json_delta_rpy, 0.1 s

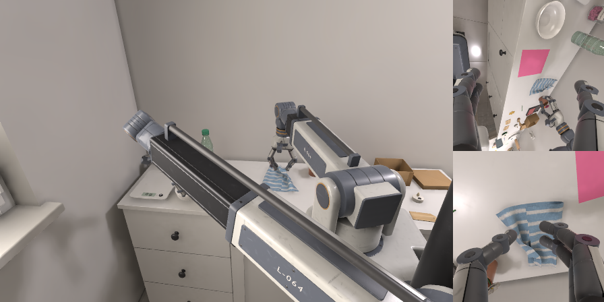R 209 -606 909, 1 -1 -100, 99 -16 1, 30, tips 0 -25 146, 12 23 146, -12 23 146. L 521 -327 1039, -21 -52 -83, 23 -85 47, 126, tips 0 75 145, 12 -74 147, -12 -74 147. Camera 242 363 1478, 18 -87 -46, -98 -18 -5

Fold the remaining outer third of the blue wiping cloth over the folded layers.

{"right": {"position": {"x": -4.7, "y": -4.7, "z": -3.5}, "rotation": {"roll": 0.1, "pitch": -0.1, "yaw": 1.7}, "grip": 0.41}}
